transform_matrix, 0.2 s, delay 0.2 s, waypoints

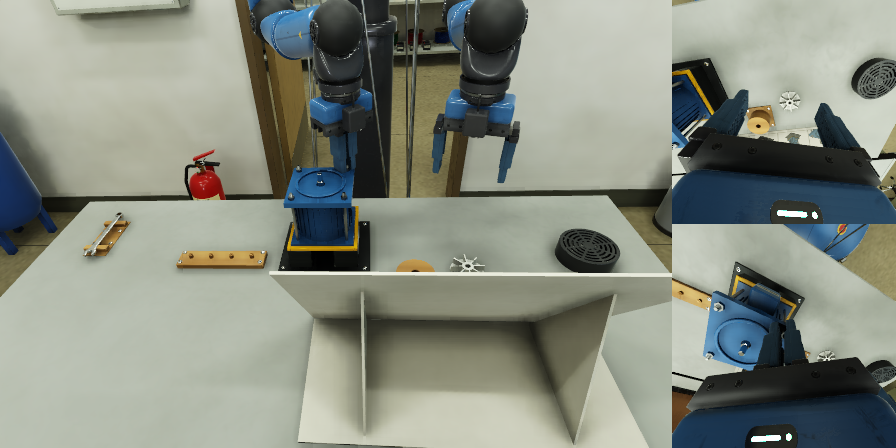R 419 -40 164, 0 0 -100, -59 81 0, 9. L 460 171 169, 0 0 -100, 34 94 0, 94. Camera 1042 -4 525, -78 -7 -63, -5 100 -6
right matrix: -0.810 -0.586 -0.003 0.419 -0.586 0.810 0.000 -0.040 0.002 0.001 -1.000 0.164; gripper: 0.009
left matrix: -0.941 0.338 -0.001 0.460 0.338 0.941 -0.001 0.171 0.000 -0.001 -1.000 0.169; gripper: 0.094

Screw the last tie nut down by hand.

right matrix: -0.958 -0.288 -0.002 0.417 -0.288 0.958 0.000 -0.038 0.002 0.001 -1.000 0.164; gripper: 0.008
left matrix: -0.942 0.334 0.001 0.459 0.334 0.942 -0.002 0.171 -0.002 -0.002 -1.000 0.169
